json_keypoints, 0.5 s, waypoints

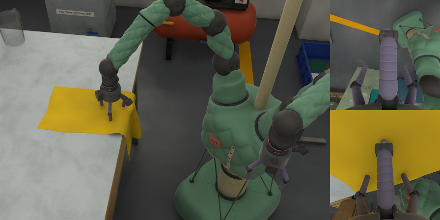R 483 -391 821, 0 -1 -100, -66 -75 0, 100. L 369 302 1046, 0 0 -100, 0 -100 0, 102. Camera 1048 569 2027, -46 -50 -73, -77 64 4
{"right": {"points": [482.2, -389.9, 941.1, 522.2, -346.1, 820.8, 442.8, -435.8, 821.3]}, "left": {"points": [369.3, 302.1, 1166.0, 369.4, 240.9, 1046.1, 369.0, 362.9, 1045.9]}}

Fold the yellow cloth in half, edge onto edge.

{"right": {"points": [481.3, -390.0, 937.6, 520.5, -345.2, 817.6, 441.4, -434.0, 817.6]}, "left": {"points": [369.5, 301.9, 1166.0, 369.7, 240.8, 1046.0, 369.3, 362.8, 1045.9]}}
